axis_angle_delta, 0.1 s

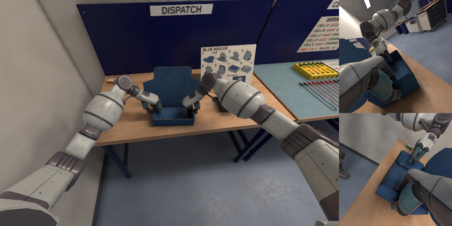R 674 -101 35, 2 -15 -99, -7 99 -15, 0, tips 22 41 152, 25 66 151, 9 56 74. L 655 123 58, 1 -17 -99, -7 98 -17, 12, tips 21 -35 154, 23 -81 155, 8 -54 93. Base. Camera 102 5 695, 65 3 -76, 5 -100 0

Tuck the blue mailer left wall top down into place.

right position: 0.0 0.1 -1.3; rotation: 0.34 0.94 0.01 1.1; thumb: 0.1 1.2 -0.4; index: 0.0 -0.3 -0.1; middle: 0.0 0.0 0.5
left position: 0.1 -0.2 -0.6; rotation: -0.05 0.98 -0.17 0.3; gripper: 0.0; thumb: 0.0 -0.8 -0.2; index: -0.1 0.3 0.0; middle: 0.0 0.0 0.0
